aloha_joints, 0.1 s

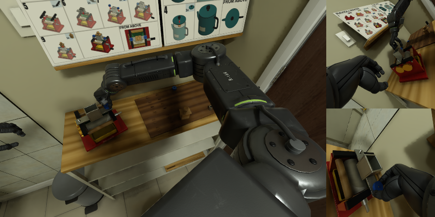R joints 85 39 -98 96 61 -49 39, 590 -106 139, 1 -2 -100, 88 47 0, 13, tips 13 23 105, 13 58 106, 5 38 58, -9 35 52, -18 34 48. L joints 76 62 -87 95 134 -30 -59, 569 184 199, 23 -39 -89, -45 77 -45, 20, tips 12 -23 104, 18 -56 105, 3 -55 105, -10 -56 102, -23 -58 92. Torso joints 739. Base. Head -38 50. Camera 116 -47 605, 51 -40 -76, -62 -79 0
[1.327, 1.083, -1.512, 1.662, 2.334, -0.525, -1.034, 0.25, 0.012, -0.023, 0.104, 0.018, -0.056, 0.105, 0.003, -0.055, 0.105, -0.010, -0.056, 0.102, -0.023, -0.058, 0.092, 1.486, 0.689, -1.707, 1.668, 1.067, -0.856, 0.682, 0.16, 0.013, 0.023, 0.105, 0.013, 0.058, 0.106, 0.005, 0.038, 0.058, -0.009, 0.035, 0.052, -0.018, 0.034, 0.048, 0.739, 0.000, 0.000, 0.000, -0.664, 0.867]

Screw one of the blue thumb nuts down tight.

[1.328, 1.082, -1.512, 1.662, 2.334, -0.525, -1.033, 0.25, 0.012, -0.023, 0.104, 0.018, -0.056, 0.105, 0.003, -0.055, 0.105, -0.010, -0.057, 0.102, -0.023, -0.059, 0.092, 1.486, 0.689, -1.707, 1.669, 1.067, -0.857, 0.683, 0.20, 0.015, 0.020, 0.105, 0.012, 0.060, 0.106, 0.005, 0.038, 0.057, -0.009, 0.035, 0.052, -0.018, 0.034, 0.048, 0.739, 0.000, 0.000, 0.000, -0.662, 0.867]
